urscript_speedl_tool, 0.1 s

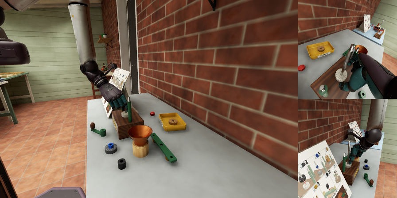R -126 231 595, 28 93 25, 66 0 -75, 41, tips 15 8 124, 15 86 125, 6 44 74, -10 41 65, -21 39 59. Base. Camera 348, 0 31 95, 100 2 0

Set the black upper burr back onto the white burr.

speedl(in_tool([-0.123, 0.083, -0.114, -0.22, 0.00, 0.52]), a=5)
rq_move(146)
set_thumb([0.000, 0.000, 0.000])
set_index([0.000, 0.000, 0.000])
set_middle([0.000, 0.000, 0.000])
set_ring([0.000, 0.000, 0.000])
set_little([0.000, 0.000, 0.000])
set_base([0.000, 0.000, 0.00])
